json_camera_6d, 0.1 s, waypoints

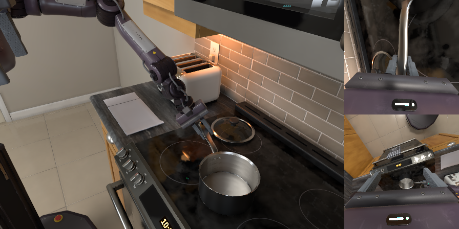R -263 -86 407, 14 80 58, -25 -54 80, 110. L 128 70 924, 59 75 30, -81 55 22, 23. Camera 646, 0 -83 -56
{"right": {"position": [-0.263, -0.086, 0.407], "rotation": [-0.959, 0.257, -0.122, -0.248, -0.540, 0.804], "gripper": 0.110}, "left": {"position": [0.128, 0.070, 0.924], "rotation": [0.002, 0.373, -0.928, -0.808, 0.548, 0.218], "gripper": 0.023}}

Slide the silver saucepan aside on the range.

{"right": {"position": [-0.263, -0.086, 0.407], "rotation": [-0.960, 0.254, -0.118, -0.242, -0.541, 0.805], "gripper": 0.110}, "left": {"position": [0.157, 0.054, 0.947], "rotation": [-0.164, 0.358, -0.919, -0.818, 0.471, 0.329], "gripper": 0.018}}
